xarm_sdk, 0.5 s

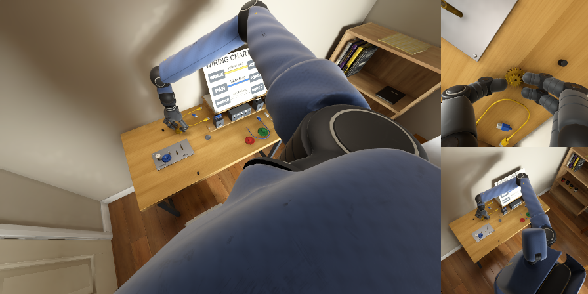R 756 -244 33, 3 1 -100, 91 41 3, 26, tips 0 -25 158, 15 24 160, -15 24 160. Base. Camera 110 -51 793, 40 -34 -85, -65 -76 0
arm.set_servo_cartesian([756.0, -244.0, 32.6, 178.5, 0.4, 114.4])
arm.set_gripper_position(145)
arm.move_thumb(0.0, -24.7, 158.3)
arm.move_index(15.2, 23.7, 160.1)
arm.move_middle(-15.2, 23.9, 159.7)
base.move(0.0, 0.0, 0.0)

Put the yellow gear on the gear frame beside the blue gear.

arm.set_servo_cartesian([757.4, -243.4, 10.2, 178.5, 0.4, 114.4])
arm.set_gripper_position(146)
arm.move_thumb(0.0, -24.3, 157.8)
arm.move_index(15.2, 23.2, 159.6)
arm.move_middle(-15.2, 23.2, 159.9)
base.move(-0.2, 0.0, 0.0)
